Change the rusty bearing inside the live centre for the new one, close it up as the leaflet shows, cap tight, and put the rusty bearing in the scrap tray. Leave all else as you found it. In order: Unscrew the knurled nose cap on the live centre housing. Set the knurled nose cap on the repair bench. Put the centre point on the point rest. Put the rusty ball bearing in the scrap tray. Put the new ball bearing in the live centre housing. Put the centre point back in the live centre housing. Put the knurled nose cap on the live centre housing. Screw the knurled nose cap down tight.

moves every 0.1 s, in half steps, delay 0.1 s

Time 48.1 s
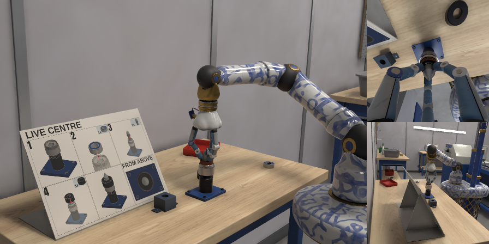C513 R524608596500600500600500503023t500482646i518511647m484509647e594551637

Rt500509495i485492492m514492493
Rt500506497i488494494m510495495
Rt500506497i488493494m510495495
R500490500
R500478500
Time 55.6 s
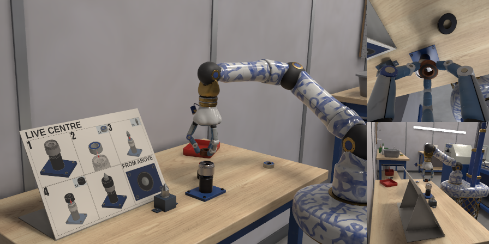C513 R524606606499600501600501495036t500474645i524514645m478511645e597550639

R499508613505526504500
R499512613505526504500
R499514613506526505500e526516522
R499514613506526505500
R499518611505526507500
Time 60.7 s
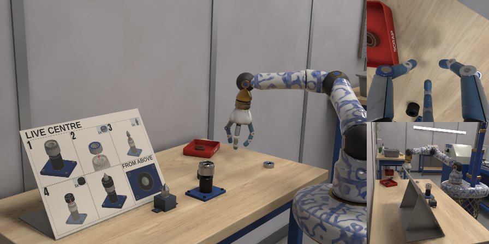C513 R562624683493599509569511428053t500465647i530517647m470517647e644558655

R588508442490500494500e575488481
R584512443490500494500e572492478
R573518450491500495500e560496480
R557522459492500493500e547502485
R534520476
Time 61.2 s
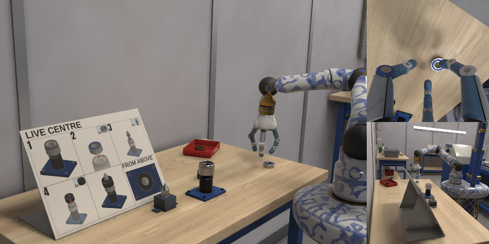C513 R584627668498600502569503428053t500465647i530517647m470517647e664555650

R512516492
R501510498
hold
hold
hold
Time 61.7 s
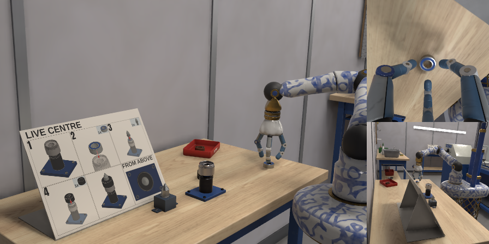C513 R588631665500600500569500428053t500465647i530517647m470517647e667556649

R500516503
R500534506
R500536503
R500528500
R500514500
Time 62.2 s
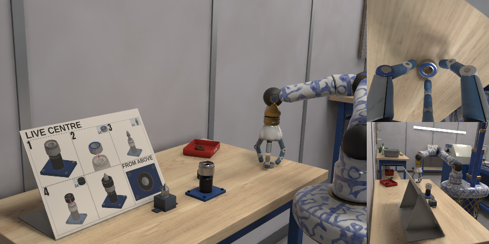C513 R588637666500600500569500428053t500465647i530517647m470517647e667558650

R500504500
hold
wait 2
R500496500
R500492500
hold
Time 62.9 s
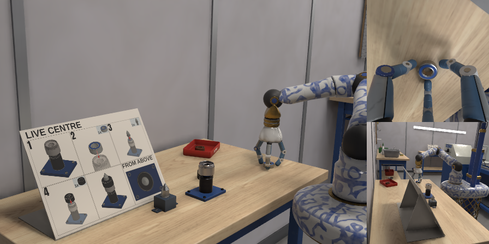C513 R588637666500600500569500428053t500465647i530517647m470517647e666559651

hold
hold
Rt500505500i495497500m505497500
Rt500511500i490494500m510494500
Rt500512500i490494500m511494500
Rt500504499i494497498m506497498
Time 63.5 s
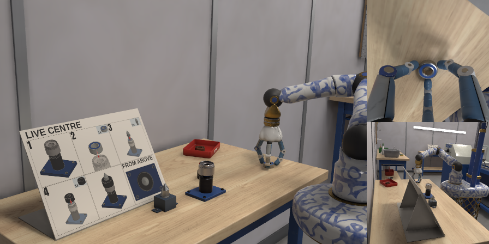C513 R588637666500600500569500428041t500472647i524514647m475514647e667558650

Rt500508496i488493494m511493494
Rt500514493i481489490m518489490
R498494499t500516493i480488490m519489490
R492482493
R479470479i481489491
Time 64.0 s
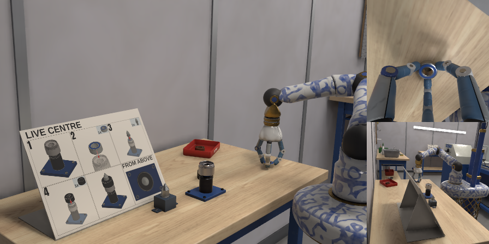C513 R588636666500600500569500428036t500474646i522513646m477513646e666558650

R460462457e469482502
R445458439
R436458431
R431460427
R433460425e435476499
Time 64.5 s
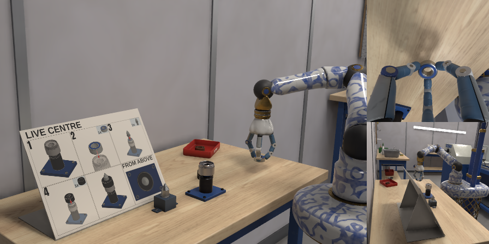C513 R575626652500600501569500428036t500474646i522513646m477513646e657552650

R433460425
R431462427
R431464427
R433466425
R431466427e422486483
